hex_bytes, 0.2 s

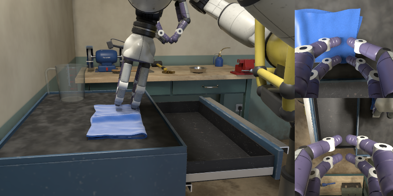R 91 27 1146, 2 99 -13, -99 0 -16, 8, tips 29 -16 234, 29 17 235, -29 16 234, -29 -17 234. L -74 244 942, -25 97 -4, -11 1 99, 13, tips 29 19 234, 29 -19 234, -29 -19 234, -29 19 234. Camera 1242, 0 24 97, 100 0 0

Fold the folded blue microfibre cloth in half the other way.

7FF800800800800800F638008008008008008008008008008008008007C48017FA800800800EEB800800800800800800800800800800800800
